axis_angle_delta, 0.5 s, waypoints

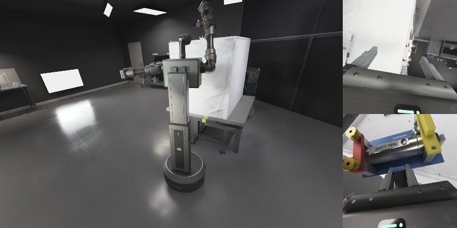R 560 -145 984, 77 20 -60, 26 -97 0, 28. L 400 529 387, 77 -45 -46, 50 87 0, 110. Base. Camera -1379 -414 746, 85 34 -41, 34 -94 -6

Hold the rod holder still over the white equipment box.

right position: -0.6 0.1 0.7; rotation: 0.34 -0.94 0.06 1.4; gripper: 0.0
left position: -0.5 0.0 0.2; rotation: 0.01 -0.99 0.13 0.3
base: 7.0 -0.1 -2.1
